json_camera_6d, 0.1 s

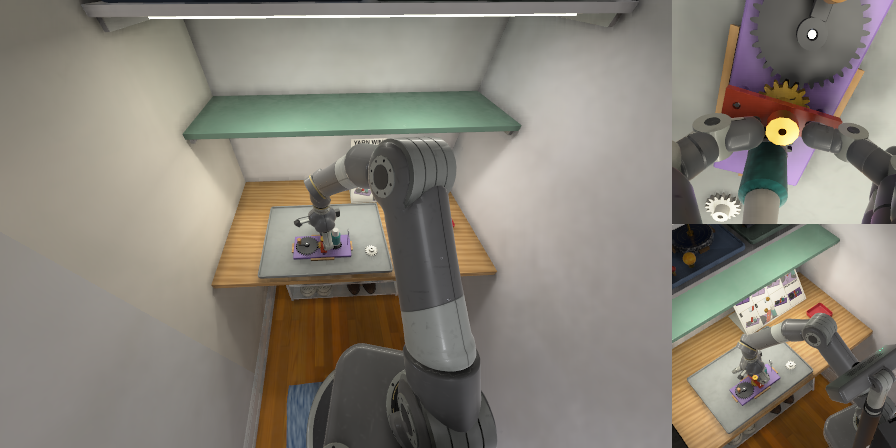R -49 63 906, 0 65 76, -32 -72 62, 28, tips 0 -27 158, 30 109 169, 0 24 158, -30 106 171. Base. Camera 787, 0 -66 -75
{"arm": {"position": [-0.049, 0.063, 0.906], "rotation": [-0.949, 0.240, -0.205, -0.315, -0.717, 0.622], "gripper": 0.028, "thumb": [0.000, -0.027, 0.158], "index": [0.030, 0.109, 0.169], "middle": [0.000, 0.024, 0.158], "ring": [-0.030, 0.106, 0.171]}, "base": [0.000, 0.000, 0.000]}

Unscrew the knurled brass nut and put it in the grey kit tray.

{"arm": {"position": [-0.049, 0.063, 0.906], "rotation": [-0.989, -0.111, 0.102, 0.151, -0.747, 0.648], "gripper": 0.029, "thumb": [0.000, -0.026, 0.158], "index": [0.030, 0.121, 0.160], "middle": [0.000, 0.023, 0.160], "ring": [-0.030, 0.119, 0.162]}, "base": [0.000, 0.000, 0.000]}
